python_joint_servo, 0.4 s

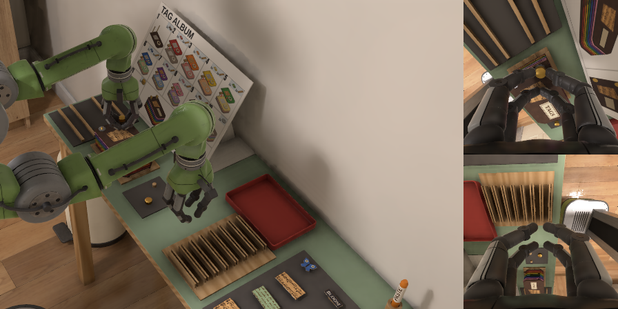R joints 1 -27 85 44 135 128 -51, 476 -204 161, 0 0 -100, -100 -7 0, 7, tips 19 -12 146, 18 12 147, -18 12 147, -18 -12 147. L joints 1 -4 43 61 43 -124 -165, 510 208 77, 0 0 -100, 90 -45 0, 13, tips 19 13 146, 18 -15 146, -18 -7 146, -18 4 146. Torso joints 789. Base. Camera -11 -1001 1239, 43 58 -70, 84 -53 8
right.servo_j([0.018, -0.463, 1.486, 0.763, 2.349, 2.229, -0.882])
right.gripper.move(0.007)
right.move_thumb(0.019, -0.012, 0.146)
right.move_index(0.018, 0.012, 0.147)
right.move_middle(-0.018, 0.012, 0.147)
right.move_ring(-0.018, -0.012, 0.147)
left.servo_j([0.026, -0.072, 0.750, 1.060, 0.755, -2.159, -2.877])
left.gripper.move(0.013)
left.move_thumb(0.019, 0.013, 0.146)
left.move_index(0.018, -0.015, 0.146)
left.move_middle(-0.018, -0.007, 0.146)
left.move_ring(-0.018, 0.004, 0.146)
torso.move(0.789)
base.move(0.000, 0.000, 0.000)

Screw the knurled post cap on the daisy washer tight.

right.move_index(0.018, 0.011, 0.147)
left.servo_j([0.025, -0.072, 0.749, 1.063, 0.755, -2.159, -2.893])
left.gripper.move(0.021)
left.move_thumb(0.019, 0.019, 0.146)
left.move_index(0.018, -0.021, 0.147)
left.move_middle(-0.018, -0.013, 0.146)
left.move_ring(-0.018, 0.011, 0.146)
